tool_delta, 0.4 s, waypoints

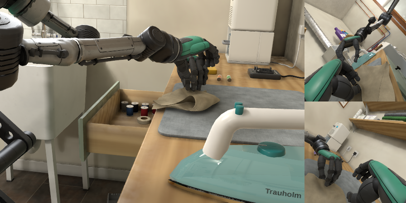R 125 186 858, 45 77 45, 55 -63 54, 42, tips 15 18 124, 21 75 125, 4 75 126, -12 76 121, -27 77 109. L 115 256 937, 9 70 -70, -7 71 70, 5, tips 15 -34 124, 21 -56 126, 4 -52 126, -13 -49 122, -28 -56 109. Camera 471, 1 31 95, 100 -3 0

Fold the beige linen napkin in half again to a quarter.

R500500500t500499500r500500500l500500500 L501504500500500500495t499492500i500508499m500505500r500502500l500507500
